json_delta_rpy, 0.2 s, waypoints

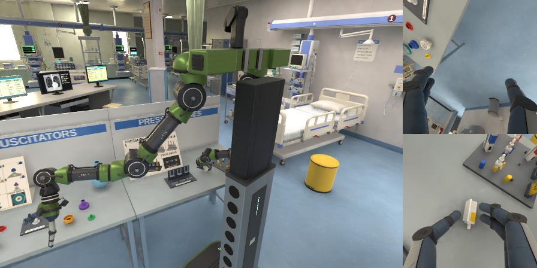R 441 -243 796, 22 -56 -80, -78 -59 20, 32, tips 0 -25 145, 12 25 146, -12 25 146. L 320 820 987, 18 44 -88, -89 -30 -34, 126, tips 0 75 145, 12 -73 147, -12 -73 147. Base. Camera -603 794 1717, 67 -63 -39, -68 -73 2

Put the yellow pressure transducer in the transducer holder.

{"right": {"position": {"x": -1.8, "y": 0.7, "z": -14.4}, "rotation": {"roll": -0.5, "pitch": -0.3, "yaw": 1.5}, "grip": 0.21, "thumb": {"thumb_x": 0.0, "thumb_y": 2.7, "thumb_z": 0.1}, "index": {"index_x": 0.0, "index_y": -2.9, "index_z": 0.1}, "middle": {"middle_x": 0.0, "middle_y": -1.7, "middle_z": -0.1}}, "left": {"position": {"x": 0.3, "y": 0.0, "z": 0.5}, "index": {"index_x": 0.0, "index_y": -0.1, "index_z": -0.1}, "middle": {"middle_x": 0.0, "middle_y": -0.1, "middle_z": -0.1}}, "base": {"forward": 0.4, "left": 0.3, "turn_left": 0.0}}
